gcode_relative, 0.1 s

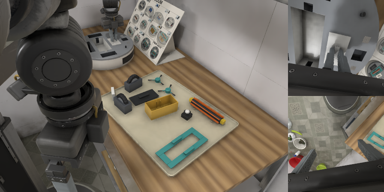R 349 -167 336, 0 0 -100, 0 100 0, 110. L 130 770 89, 0 -1 -100, 82 57 0, 11. Base. Camera 478 -370 668, -12 76 -64, 99 16 0

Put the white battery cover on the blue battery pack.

T2 G91 G1 X0.4 Y0.1 Z0.0 A0.0 B0.0 C0.2 S0.4
